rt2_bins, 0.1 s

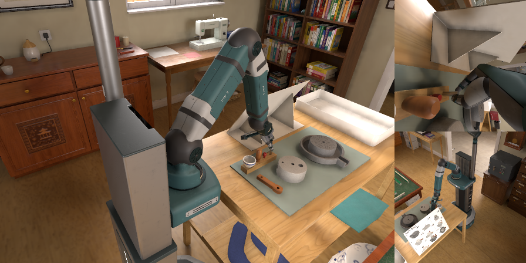R 588 95 861, 31 -33 -89, 74 67 0, 0, tips 15 35 124, 17 57 125, 7 44 64. Base. Camera -245 -521 1593, 47 69 -56, 83 -55 1

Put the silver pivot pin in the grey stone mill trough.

0 139 124 136 128 128 124 255 128 128 128 128 128 128 128 129 128 128 128 128
